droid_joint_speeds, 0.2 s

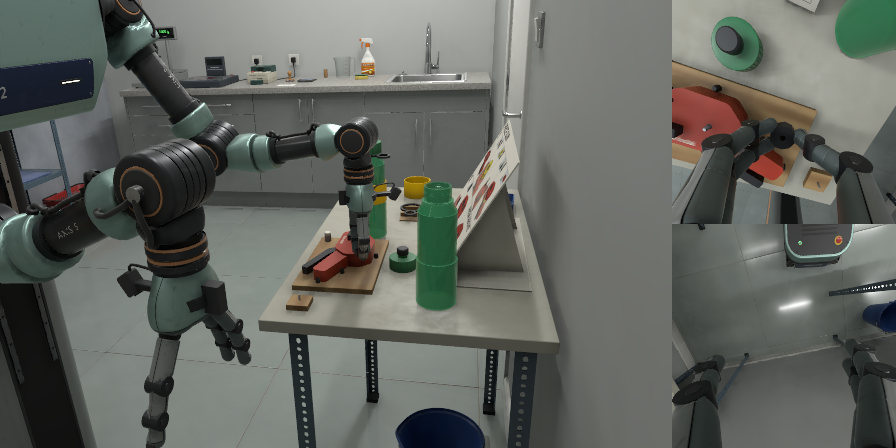R joints 27 0 88 0 -115 -90, 544 -237 163, 0 0 -100, 0 100 0, 126, tips 0 -75 146, 12 74 147, -12 74 147. L joints 20 15 80 14 -100 113, 524 345 79, 1 0 -100, 43 -90 0, 16, tips 0 18 144, 12 -15 146, -12 -16 146. Torso joints 835. Base. Camera 884 -638 536, -36 86 -36, 93 37 -5

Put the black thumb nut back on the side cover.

[0.00, 0.00, 0.00, 0.00, 0.00, 0.00, 0.00, 0.000, 0.000, 0.000, 0.000, 0.000, 0.000, 0.000, 0.000, 0.000, -0.07, 0.18, 0.18, 0.20, -0.12, 0.67, 0.99, 0.000, 0.000, 0.000, 0.000, 0.000, 0.000, 0.000, 0.000, 0.000, 0.000, 0.000, 0.000, 0.00]
